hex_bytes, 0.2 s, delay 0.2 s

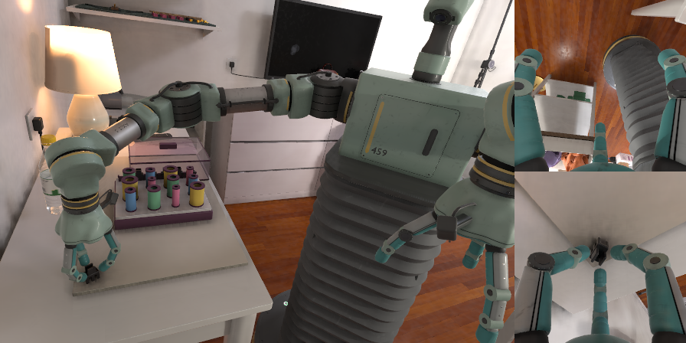R -277 504 478, 0 100 0, 76 0 -65, 31, tips 0 -24 146, 20 12 146, -20 12 147. L 302 285 314, 0 100 0, -90 0 45, 142, tips 0 82 147, 71 -41 147, -71 -41 147. Base. Camera 553, 6 45 89, 99 -14 0

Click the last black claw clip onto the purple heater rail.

800800800800800800FE88007F57E57F67F27D580E7F67D5800800800800800800000800800800800800800800800800800800800
